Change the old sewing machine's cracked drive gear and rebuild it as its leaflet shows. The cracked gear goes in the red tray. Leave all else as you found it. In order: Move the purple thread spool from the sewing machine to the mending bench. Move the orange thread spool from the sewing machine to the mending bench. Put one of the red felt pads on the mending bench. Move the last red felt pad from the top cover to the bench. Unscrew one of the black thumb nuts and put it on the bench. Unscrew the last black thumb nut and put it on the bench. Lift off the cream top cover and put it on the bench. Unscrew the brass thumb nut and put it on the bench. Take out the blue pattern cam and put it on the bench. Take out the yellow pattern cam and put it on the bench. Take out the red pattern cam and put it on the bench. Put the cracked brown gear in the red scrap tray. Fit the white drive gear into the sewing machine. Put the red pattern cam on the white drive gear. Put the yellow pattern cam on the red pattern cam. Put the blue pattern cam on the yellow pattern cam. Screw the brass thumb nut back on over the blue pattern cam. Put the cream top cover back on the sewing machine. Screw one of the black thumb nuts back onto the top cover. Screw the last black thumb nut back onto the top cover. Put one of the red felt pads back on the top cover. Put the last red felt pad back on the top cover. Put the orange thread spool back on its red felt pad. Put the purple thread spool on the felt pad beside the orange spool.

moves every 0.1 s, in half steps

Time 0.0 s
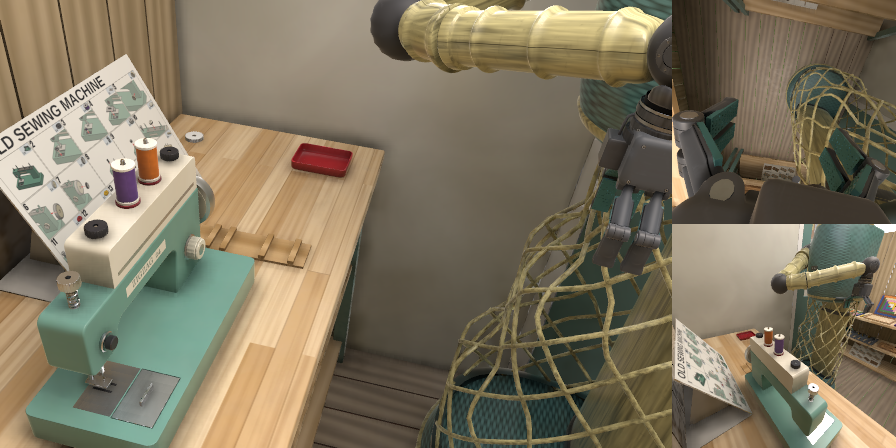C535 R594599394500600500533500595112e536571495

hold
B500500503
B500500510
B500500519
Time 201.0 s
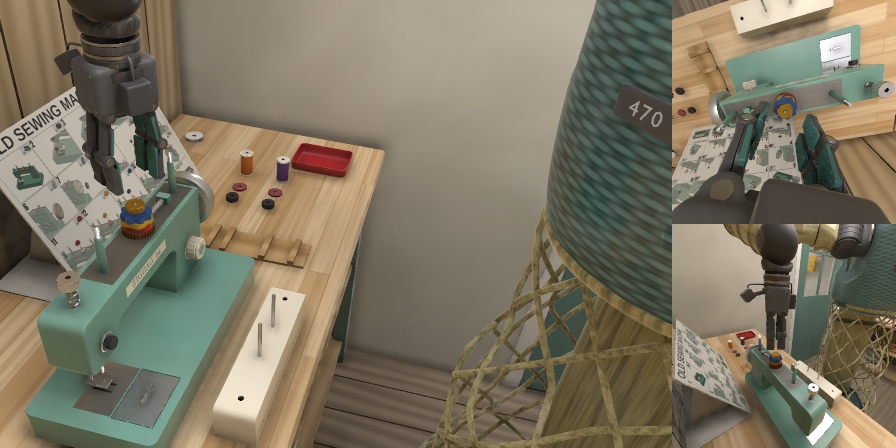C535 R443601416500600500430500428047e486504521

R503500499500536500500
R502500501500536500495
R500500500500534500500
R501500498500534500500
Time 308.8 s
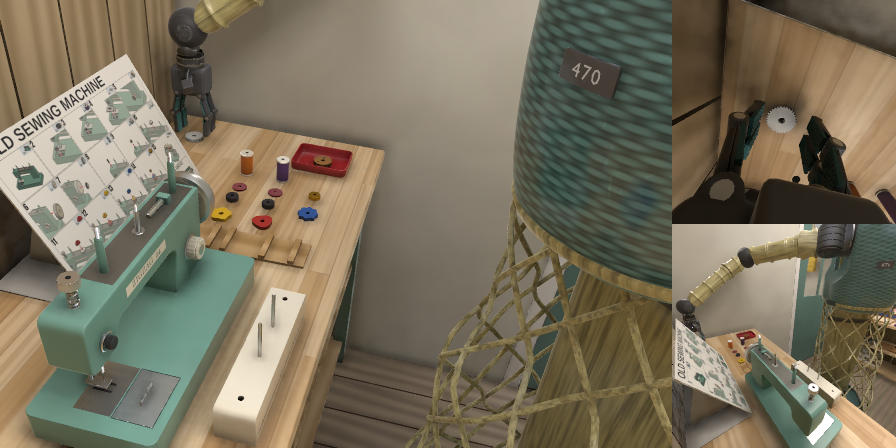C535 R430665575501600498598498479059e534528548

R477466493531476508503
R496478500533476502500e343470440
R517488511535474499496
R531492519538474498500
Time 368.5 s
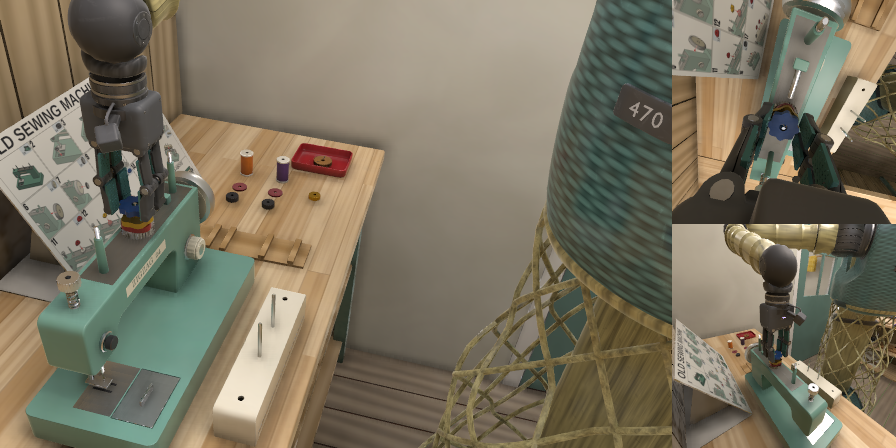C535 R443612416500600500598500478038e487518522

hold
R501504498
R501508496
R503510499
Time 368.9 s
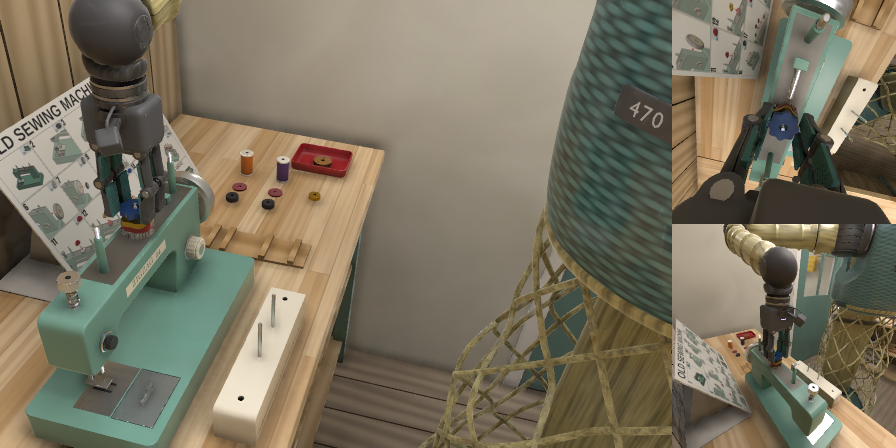C535 R444613415500600500598500478038e486518522

R502510501
R503510499
R501510498
hold
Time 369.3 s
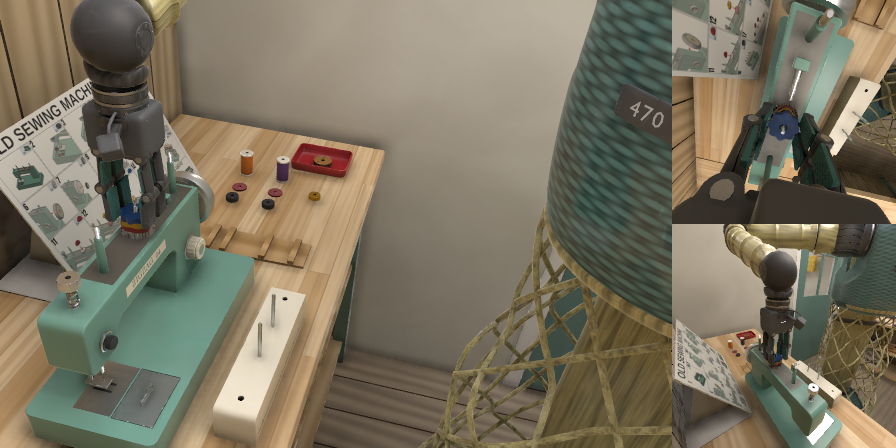C535 R444615415500600500598500478038e486519521

hold
hold
R501502498500500500517
hold
hold
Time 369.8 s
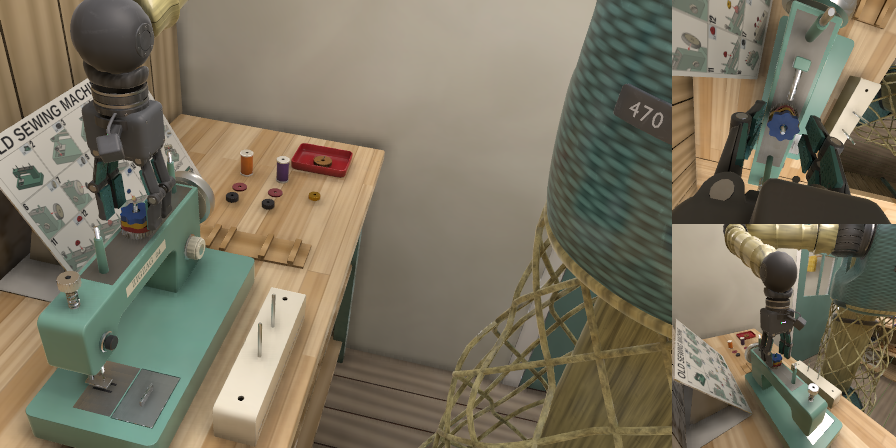C535 R444615415500600500598500478055e486519521

hold
hold
hold
R501482498
R501464498
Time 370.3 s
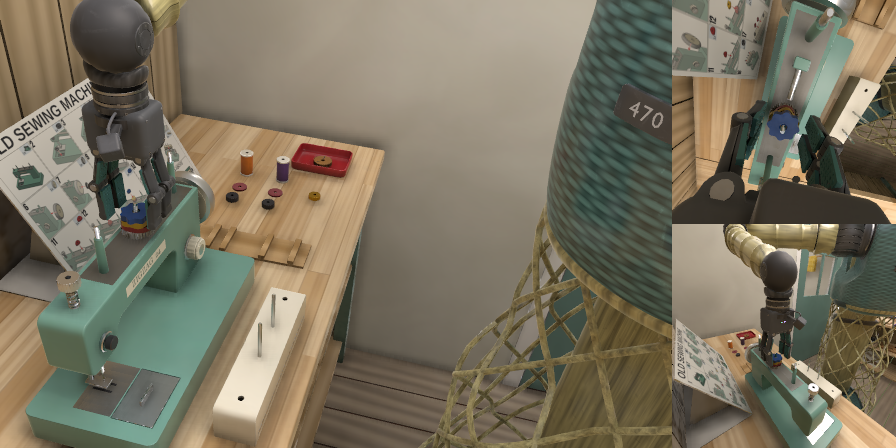C535 R444614415500600500598500478055e486518521

R501448498
R502440501500500500503
R506442513500500500503
R511452532501500498495
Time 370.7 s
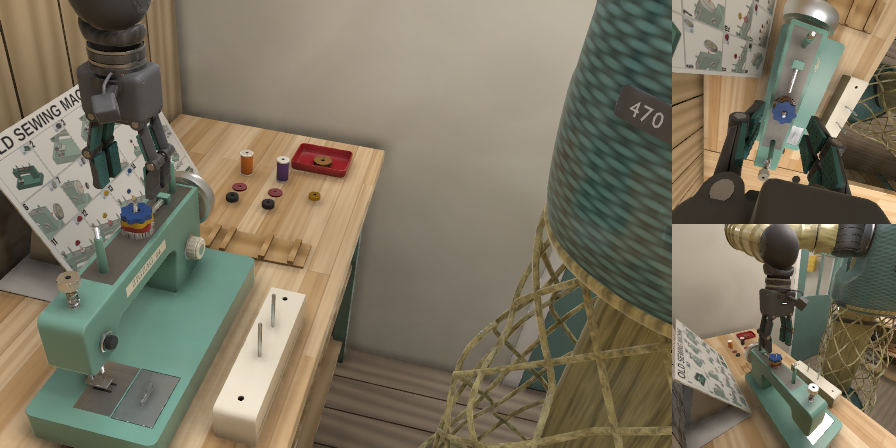C535 R444602416499600500598501478058e490516525

R520472559
R527492578
R529500589500500500497e591508558
R530500593500500500493
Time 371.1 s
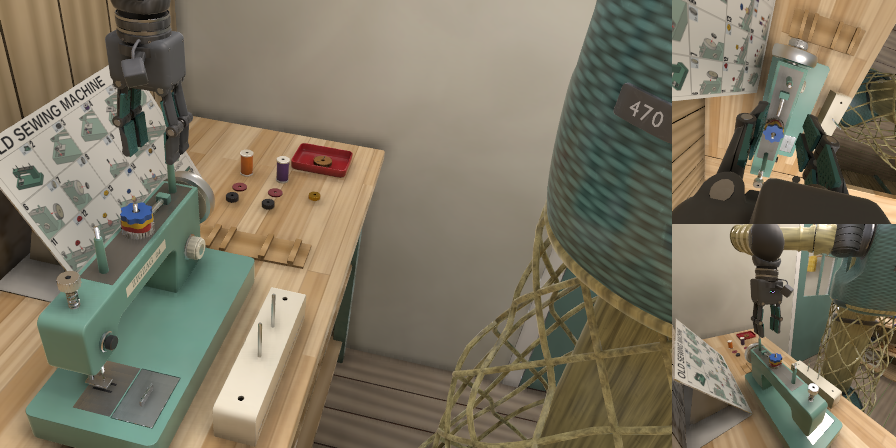C535 R449598433500600499598500478048e507518536

R530500593
R528500593e599508543
R530500592502500501497
R535504591503500499494
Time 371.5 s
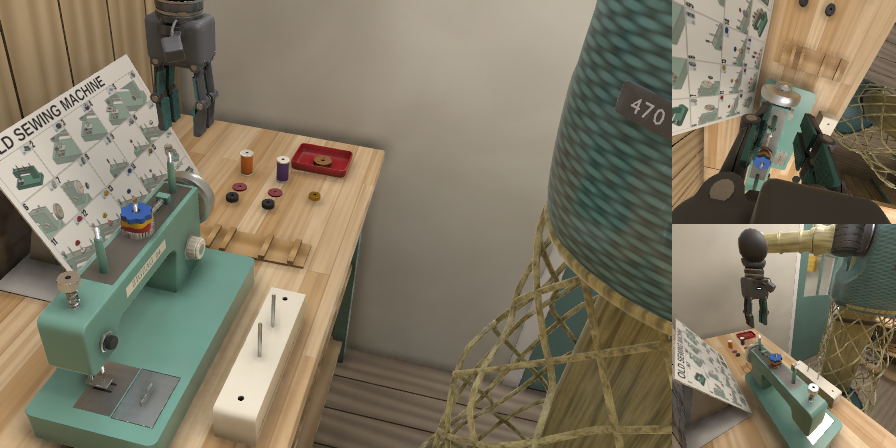C535 R455599454500600499598500479041e529520547

R536510589
R537518586
R542528579
R546538574
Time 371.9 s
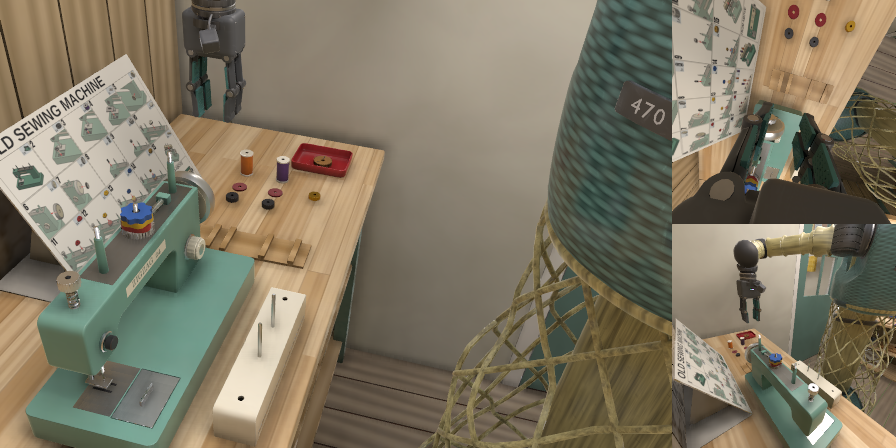C535 R463603473500600500598500479038e551521552

R551546567
R556552561
R558556555
R557558553e566488500
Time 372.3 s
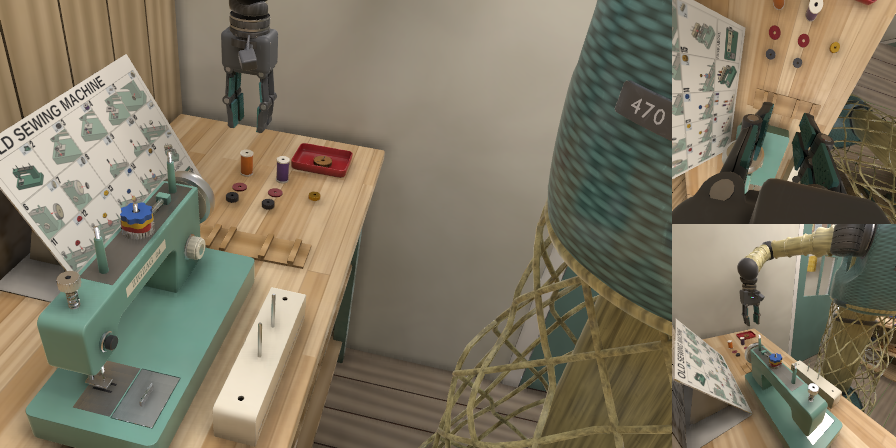C535 R475614488500600500598500479038e569521554

R556558554
R555558556
R556558559
R559560558
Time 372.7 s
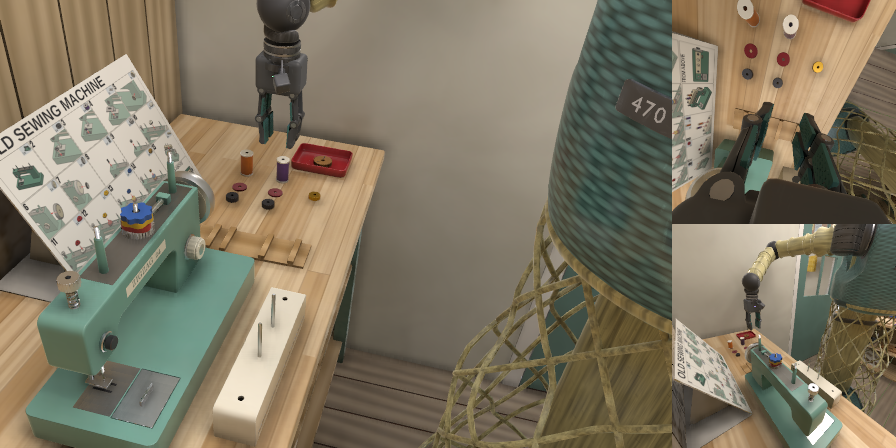C535 R487628501500600500598500479038e582519553

R559558553
R558554549
R552552542
R542550536
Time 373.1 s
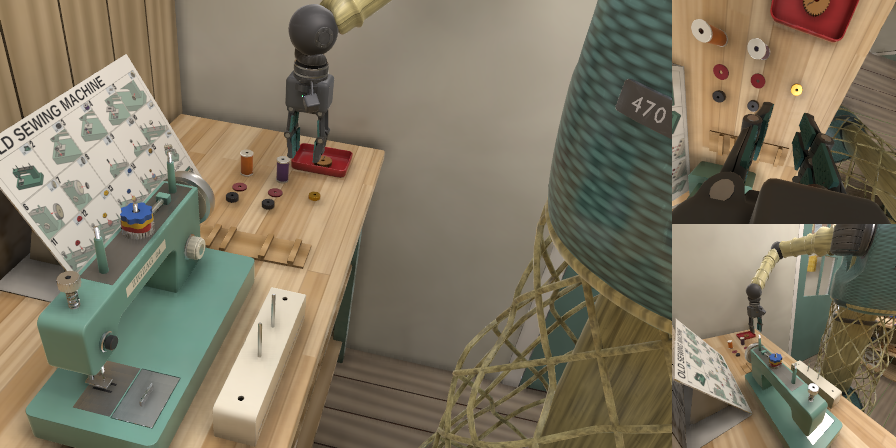C535 R500641512500600500598500479038e592518552

R528548526
R519548518
R510550508e493524502
R505554504
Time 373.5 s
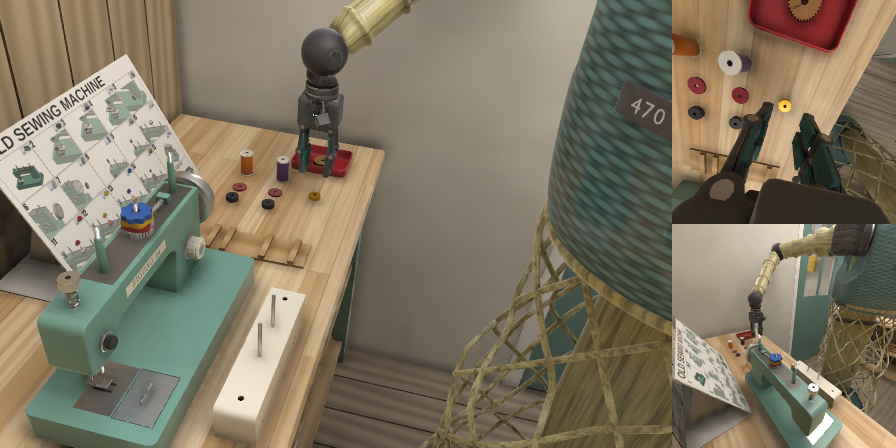C535 R504652516500600500598500479038e592521552

R504552500
R503546499
R501540498
R500530500
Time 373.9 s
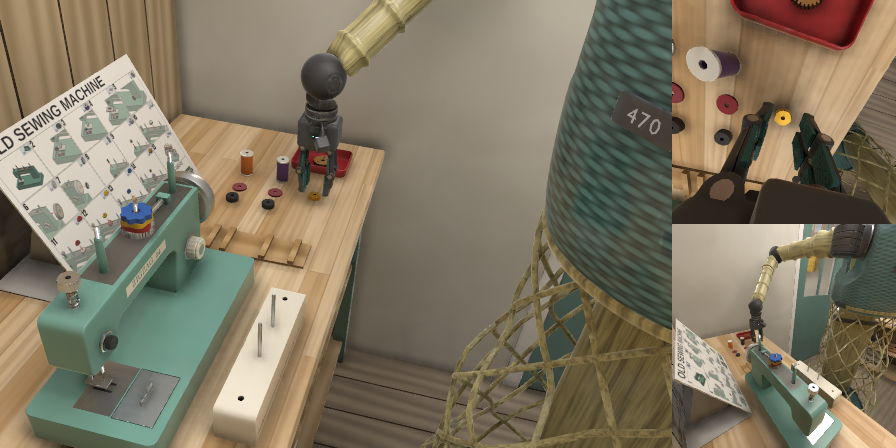C535 R504663517500600500598500479038e587526553

R500516500
hold
hold
R503508499e491498501
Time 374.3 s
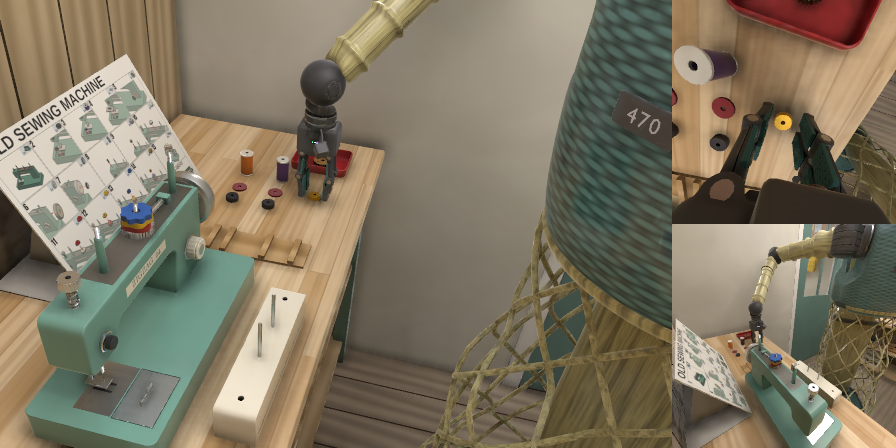C535 R504665517500600500598500478038e586527553

R501514498
R499514497
R500512500
hold
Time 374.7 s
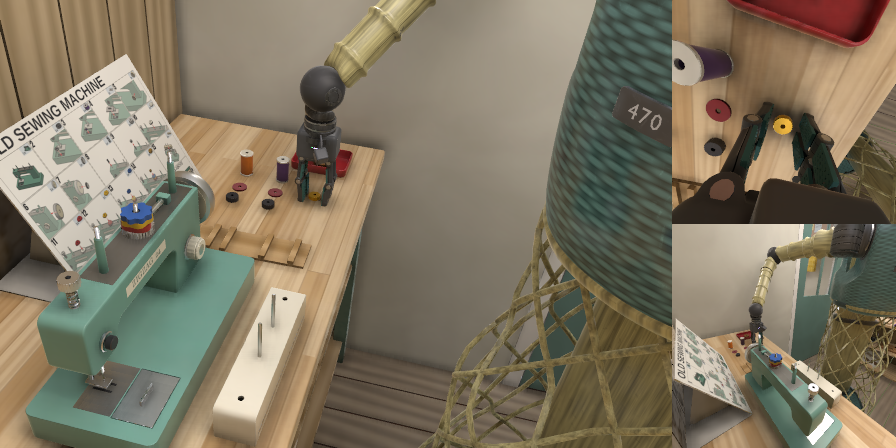C535 R504669517500600500598500479038e583527553

R501500498
R501498498499500502474
hold
R501500498
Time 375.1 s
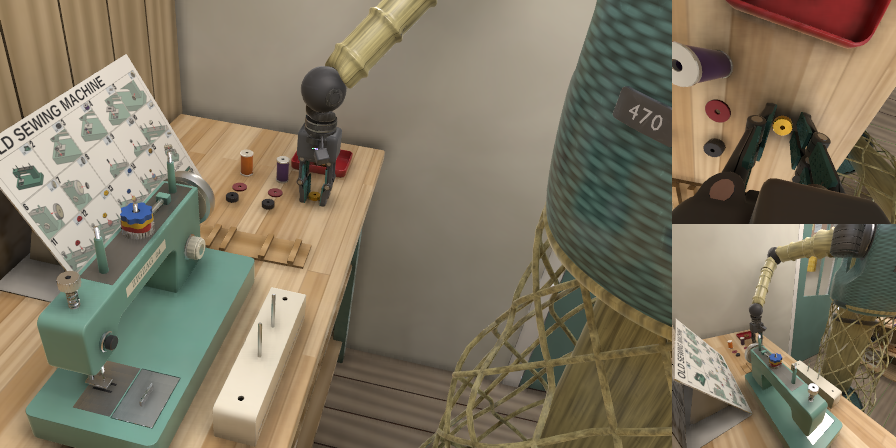C535 R504669517500600500598500479021e583527553

hold
hold
hold
hold
R500490500
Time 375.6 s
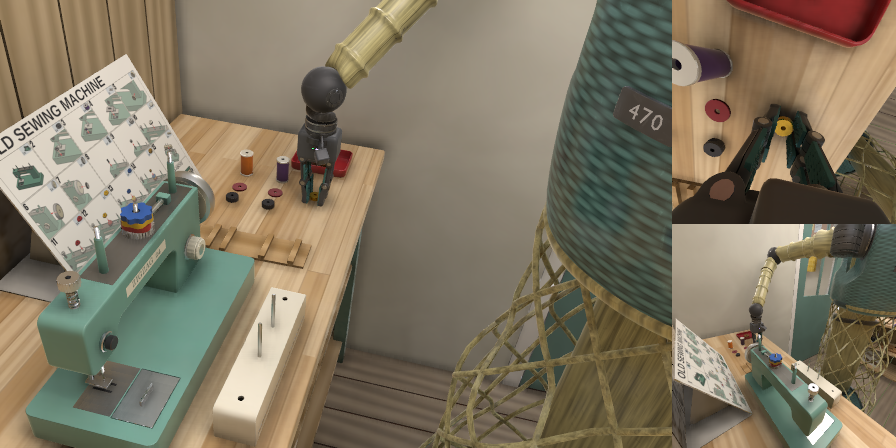C535 R505669516500600500598500479021e583527553

R500478500
R500466500
R500456500
R501448498
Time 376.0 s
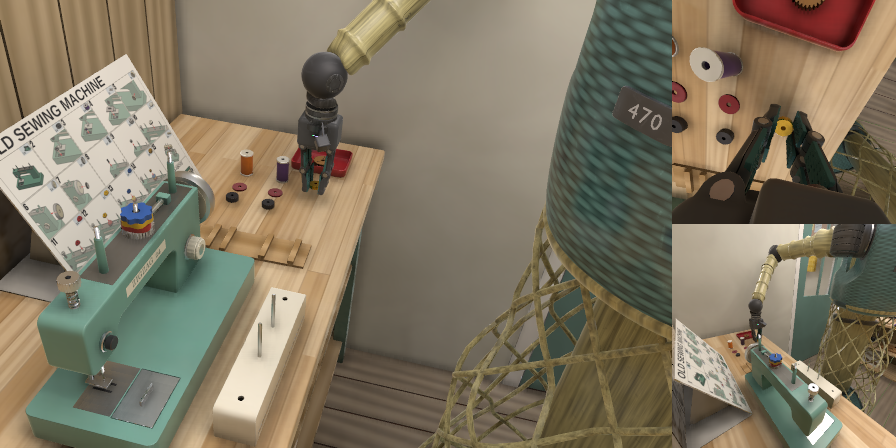C535 R504660517499600500598501479021e586523553

R501446496e527478498
R500446496
R494446493
R487446489501490498500
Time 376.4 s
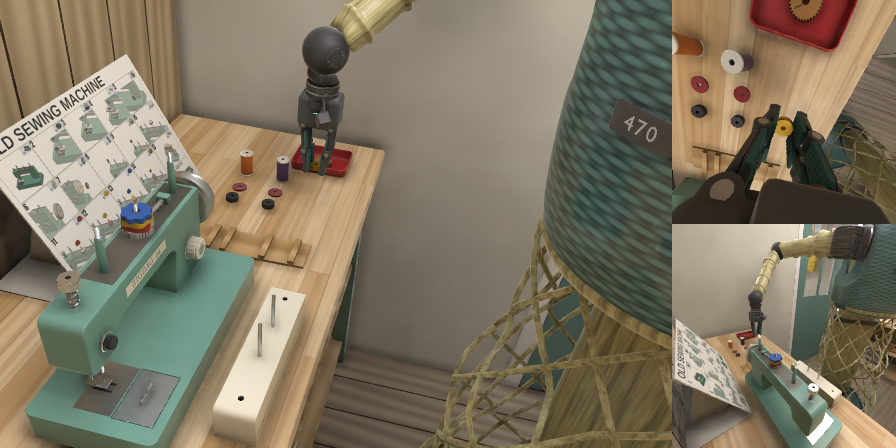C535 R504648516499600500598500479021e592518552

R482452480501480498500
R474456474500472500500
R468460468500466500500
R464460466500464500500
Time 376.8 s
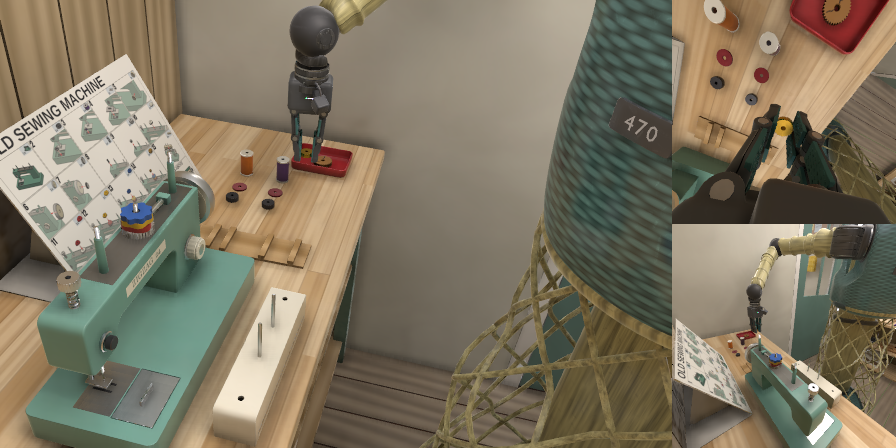C535 R497639510500600500600500502021e588513553

R463460464500466500500
R465462463500466500500
R465462464500464500500
R466462467500464500500
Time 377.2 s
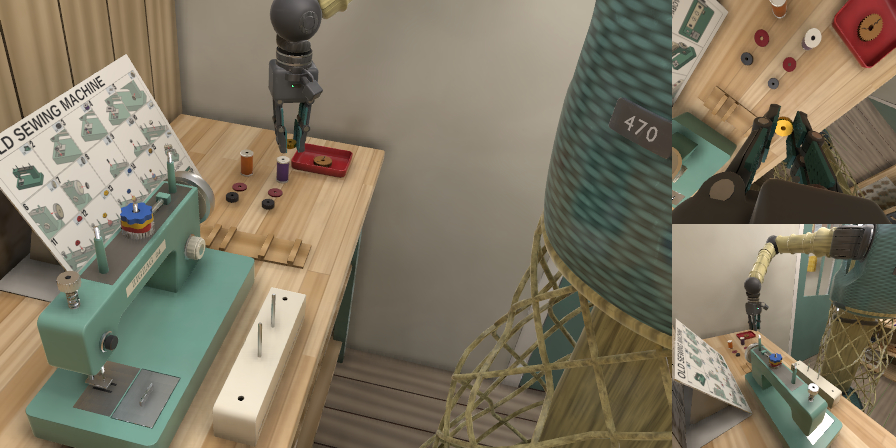C535 R489630502500600500596500529021e580511553

R466462467500466500500
R465464464500466500500
R463462464500466500500
R463462464500466500500
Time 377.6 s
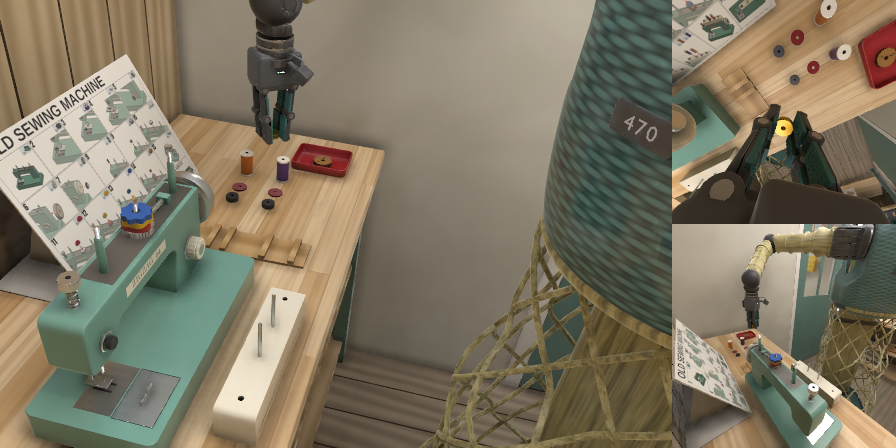C535 R482622494500600500585500553021e573510553

R465460464500464500500
R467460463500464500500
R467458463500466500500e461496500
R467460463500466500500
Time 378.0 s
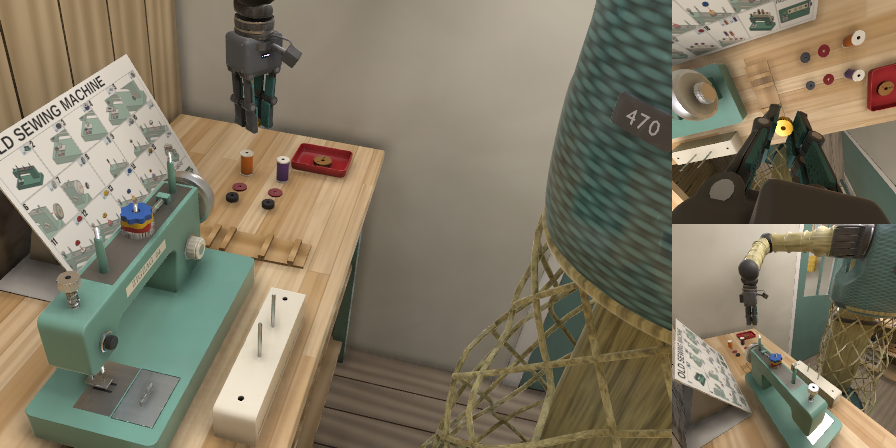C535 R474612486500600500567500574021e565511553

R467462463500466500500
R467464463500466500500
R468464462500464500500
R470468460500464500500
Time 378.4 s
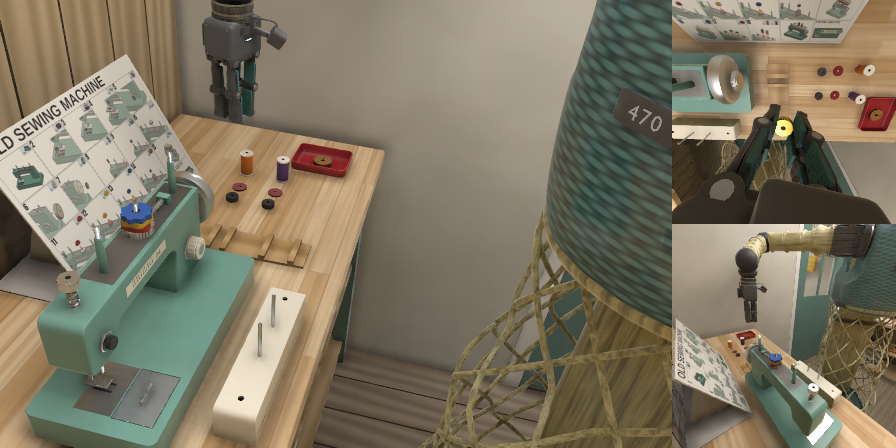C535 R467605478500600500544500590021e556511553

R472472457500466500500
R473476455500466500500
R473480453500466500500
R473482448500466500500
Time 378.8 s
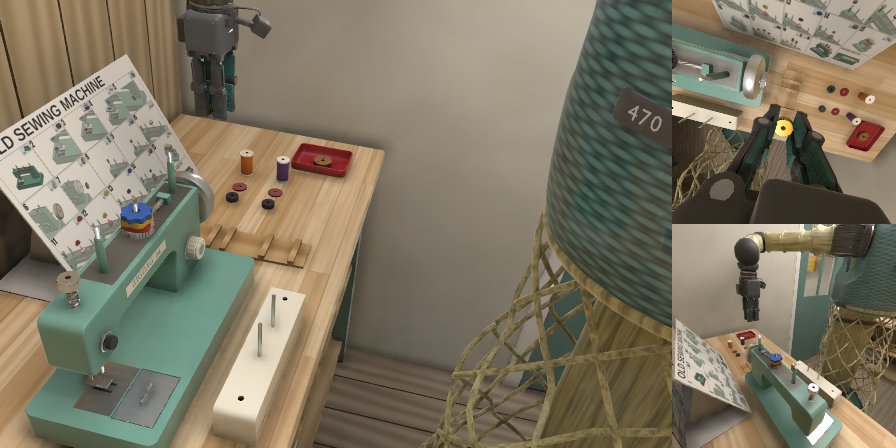C535 R461600468500600500519500598021e545513551

R475484445500466500500e441502487
R477488444500464500500
R479490440499464502500
R479494438499466502500
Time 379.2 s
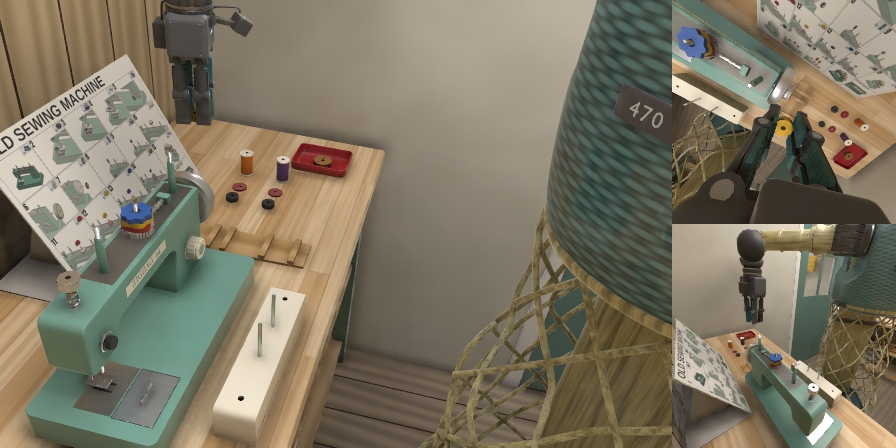C535 R456598455500600500492500600021e531515547

R482498437500466500500
R482500437500466500500
R482498437500466500500
R482496437498464499500
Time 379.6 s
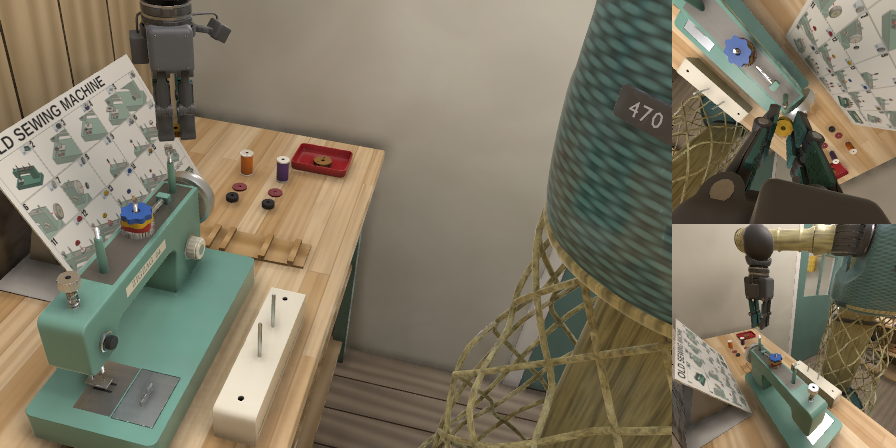C535 R452598441500600500466500594021e517517542

R482498437497464501500
R482500437499466502500
R482500437500466500500
R483500435500466500500
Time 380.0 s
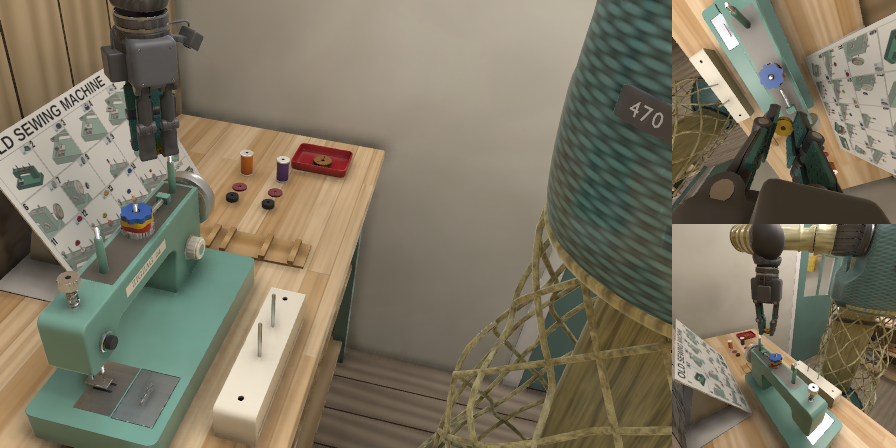C535 R447598428500600500442500581021e503518534

R483500435500466500500
R485502445499468502500
R487508456499472502500
R491516473500484500500
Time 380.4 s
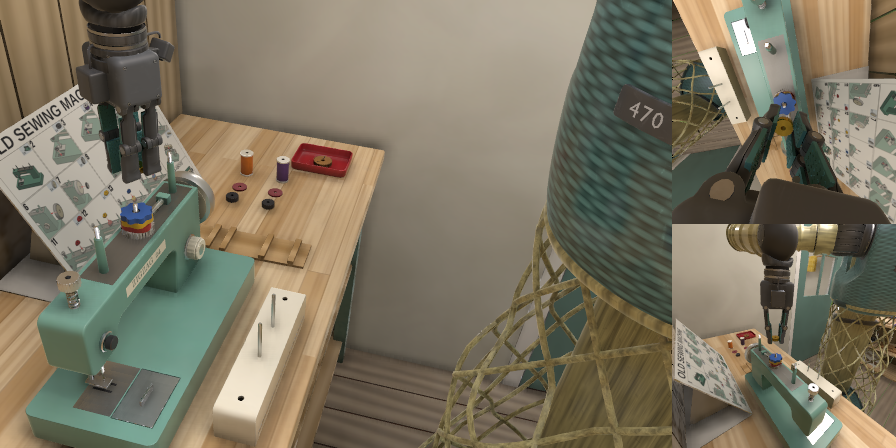C535 R444599416500600500425500566021e492520526

R497524486
R498530493
R501532498499500502500
R501528498
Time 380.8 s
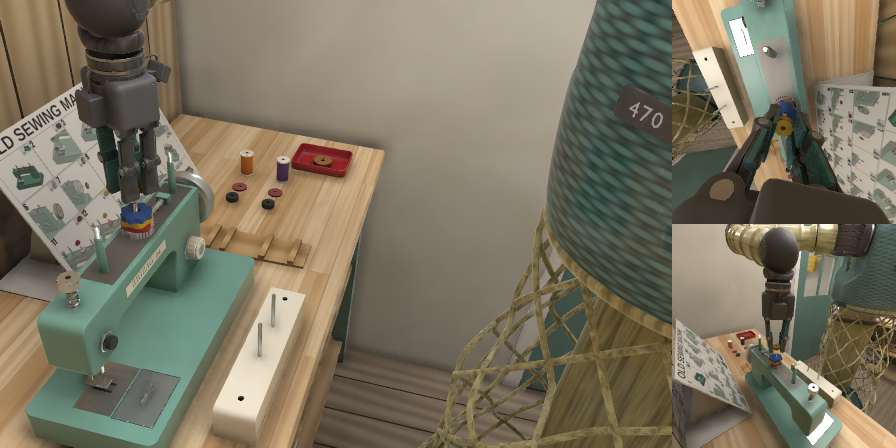C535 R444606415500600500425500566021e489521524

R501522498
R501512498
hold
hold
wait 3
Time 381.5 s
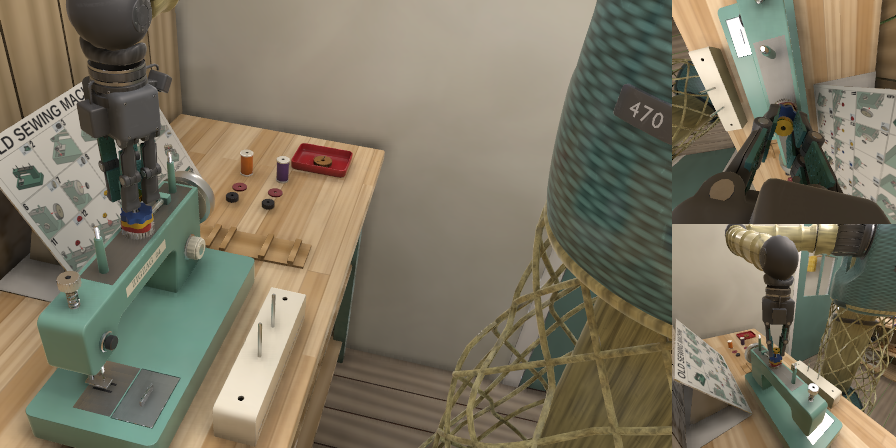C535 R444608415500600500425500566021e488521523

R501496498
hold
hold
hold
R502502501501500498500
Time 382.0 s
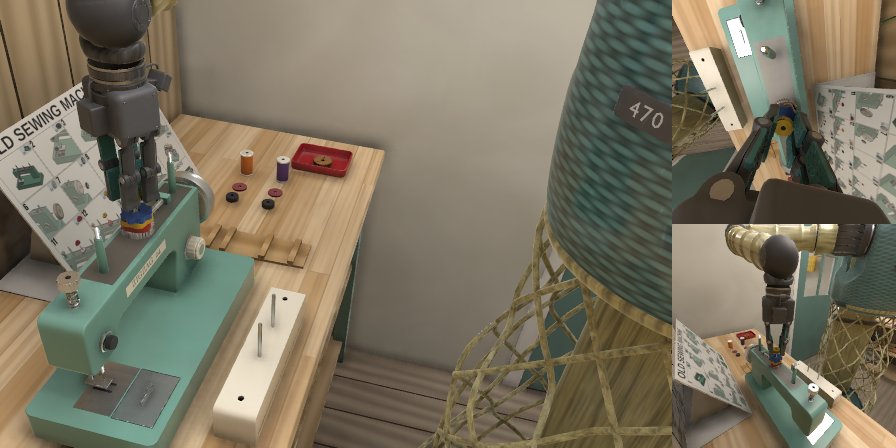C535 R444608415500600500425500566021e488521523

R502506501
R502508501
R503506499
R501506498
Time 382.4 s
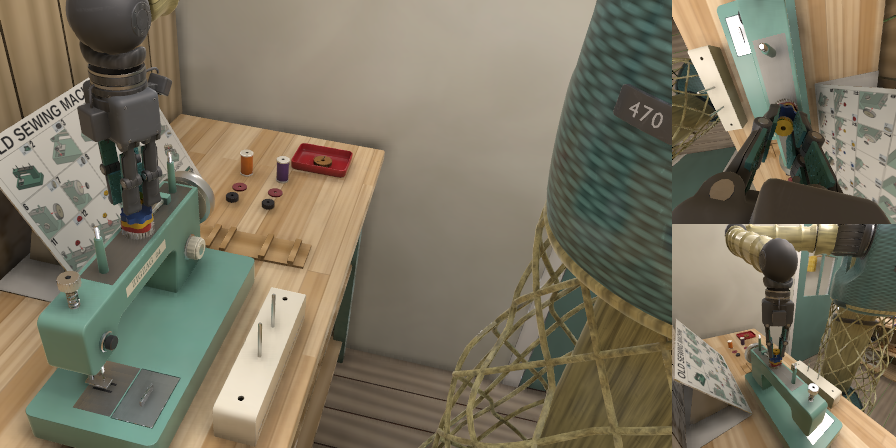C535 R444610415500600500425500566021e488522523

R501508498
R500508500
R502508501
R502508501
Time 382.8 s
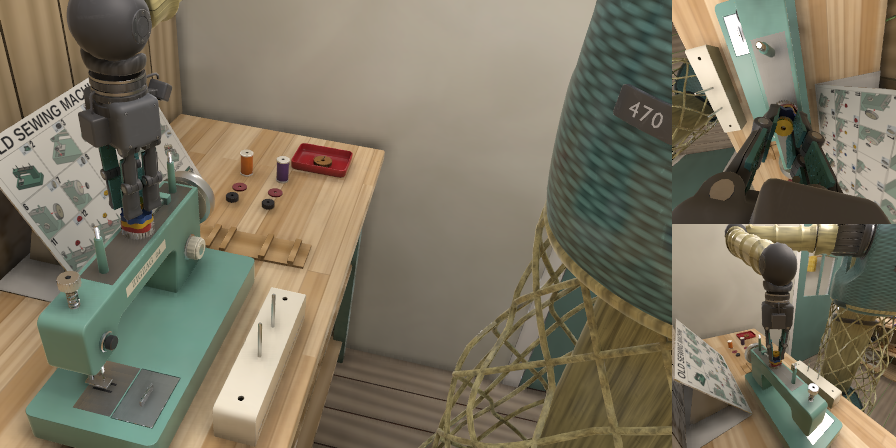C535 R444612415500600500425501566021e488522523

R503506499
R503506499
hold
hold
R503506499502542501500
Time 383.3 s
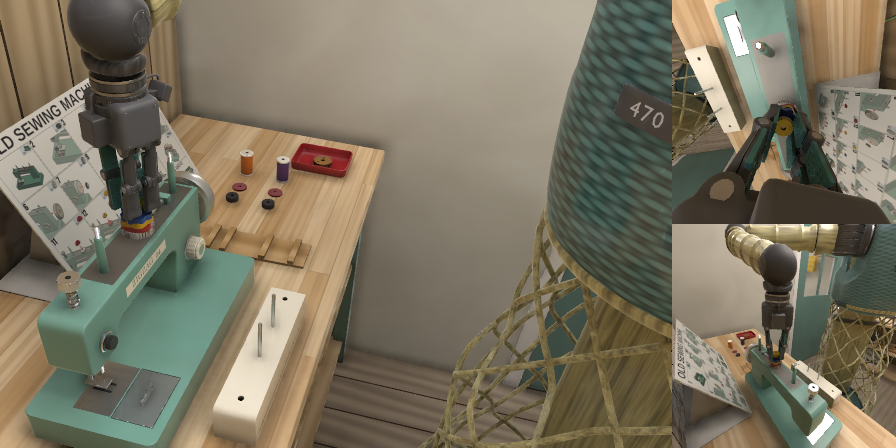C535 R444612415500600500425500566021e488522523

R503506499502584501500
R503506499501596498500e500508500
R503506499501598498500
R503506499500598500500
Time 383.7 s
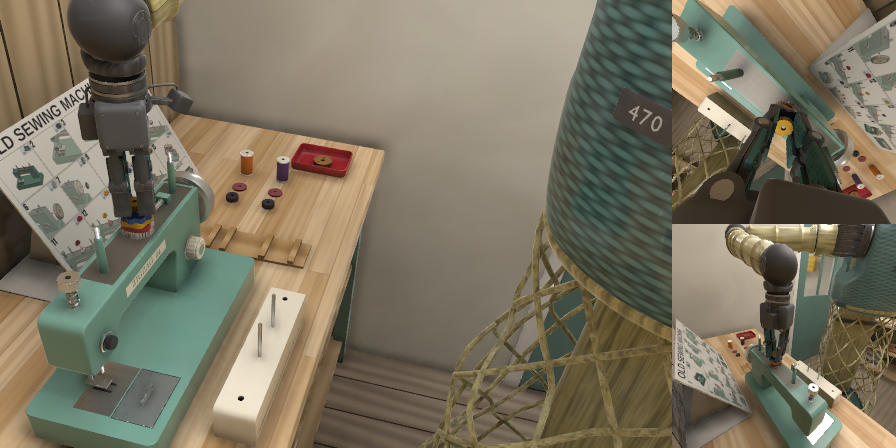C535 R444612415500600500483500599021e488523523

R503504499500598500500
R503504499500600500500
R503504499500600500500
R503504499500600500500
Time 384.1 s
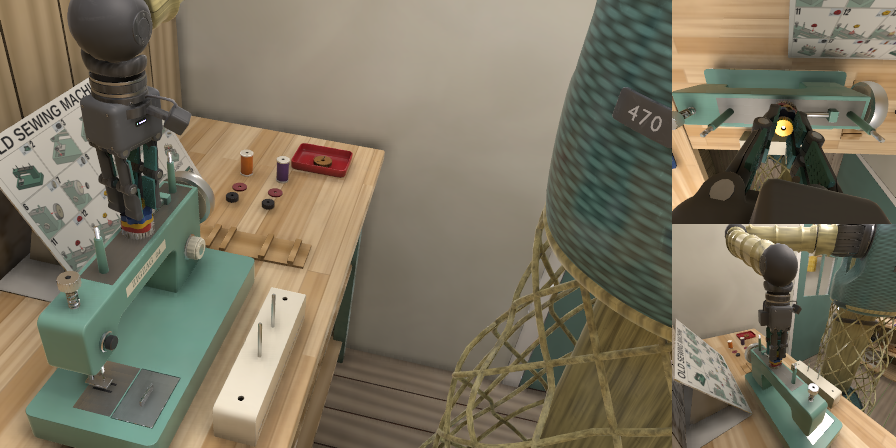C535 R444612415500600500555500583021e487522523

R502504501500600500500e502508501
R502504501500598500500
R502504501500598500500
R503504499500598500500
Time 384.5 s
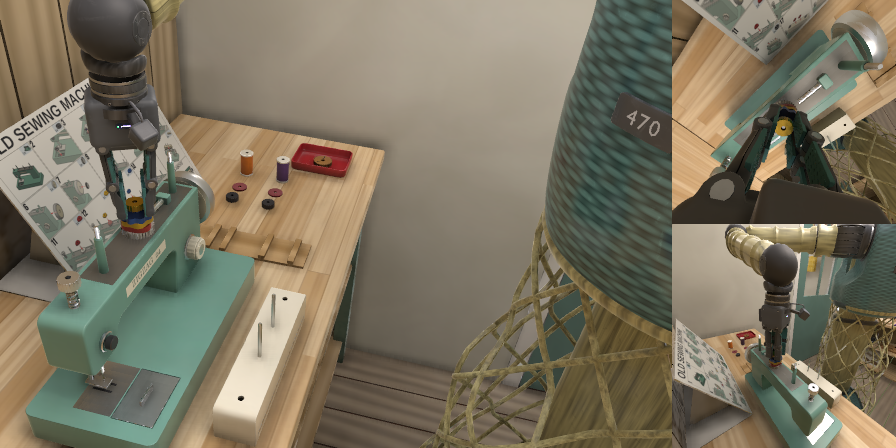C535 R443612415500600500597500523021e488523523

R502504501500600500500
R504504501500600500500
R504504501500598500500
R504504501500600500500e502508501
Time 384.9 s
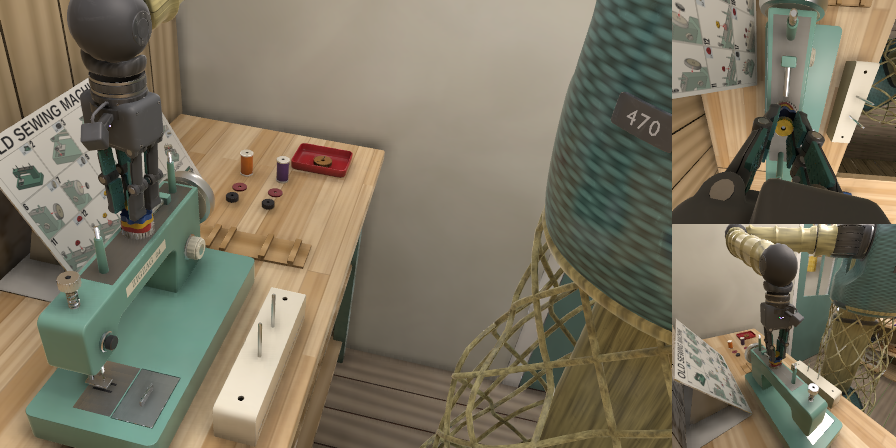C535 R443612415500600500587500450021e488523523

R504504500500600500500
R504504500500598500500
R504504500501598498500
R504504500501600498500
